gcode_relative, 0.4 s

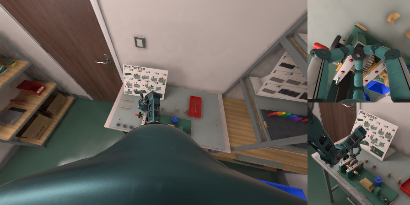R 470 96 121, 0 0 -100, -9 -100 0, 22, tips 0 -19 151, 17 10 151, -16 9 151. Base. Camera 98 4 919, 50 3 -87, 7 -100 0

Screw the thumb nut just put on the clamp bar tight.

G91 G1 X0.6 Y-0.5 Z0.0 A-0.1 B0.2 C-35.7 S19.6
M100 (thumb) 0.0 2.0 -1.5
M100 (index) -3.1 -2.0 -3.5
M100 (middle) 2.6 -2.0 -3.6
